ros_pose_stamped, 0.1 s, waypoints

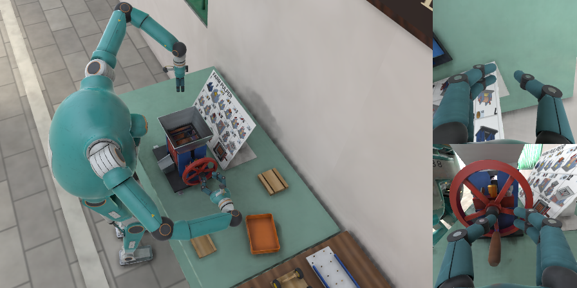R 430 -215 114, -19 98 -9, 98 19 0, 29, tips 0 -23 144, 12 23 146, -12 23 147. L 408 336 173, 0 0 -100, 17 99 0, 30, tips 0 24 145, 12 -22 146, -12 -23 146. Base. Camera 155 -1181 1581, 19 61 -77, 97 -25 4
right_pose: {position: {x: 0.4299, y: -0.2150, z: 0.1145}, orientation: {x: -0.469, y: -0.569, z: -0.429, w: 0.522}}
right_gripper: {position: 0.0292}
right_thumb: {thumb_x: 0.0000, thumb_y: -0.0232, thumb_z: 0.1441}
right_index: {index_x: 0.0115, index_y: 0.0230, index_z: 0.1463}
right_middle: {middle_x: -0.0115, middle_y: 0.0231, middle_z: 0.1467}
left_pose: {position: {x: 0.4076, y: 0.3361, z: 0.1734}, orientation: {x: -0.086, y: -0.996, z: 0.000, w: 0.002}}
left_gripper: {position: 0.0298}
left_thumb: {thumb_x: 0.0000, thumb_y: 0.0243, thumb_z: 0.1451}
left_index: {index_x: 0.0115, index_y: -0.0224, index_z: 0.1463}
left_middle: {middle_x: -0.0115, middle_y: -0.0227, middle_z: 0.1465}
base: {forward: 0.0000, left: 0.0000, turn_left: 0.000}

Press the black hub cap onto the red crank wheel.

right_pose: {position: {x: 0.4299, y: -0.2067, z: 0.1145}, orientation: {x: -0.473, y: -0.567, z: -0.432, w: 0.518}}
right_gripper: {position: 0.0309}
right_thumb: {thumb_x: 0.0000, thumb_y: -0.0248, thumb_z: 0.1467}
right_index: {index_x: 0.0115, index_y: 0.0225, index_z: 0.1464}
right_middle: {middle_x: -0.0115, middle_y: 0.0236, middle_z: 0.1466}
left_pose: {position: {x: 0.4071, y: 0.3386, z: 0.1733}, orientation: {x: -0.086, y: -0.996, z: 0.005, w: 0.002}}
left_gripper: {position: 0.0308}
left_thumb: {thumb_x: 0.0000, thumb_y: 0.0243, thumb_z: 0.1453}
left_index: {index_x: 0.0115, index_y: -0.0218, index_z: 0.1461}
left_middle: {middle_x: -0.0115, middle_y: -0.0231, middle_z: 0.1464}
base: {forward: 0.0001, left: 0.0003, turn_left: 0.001}
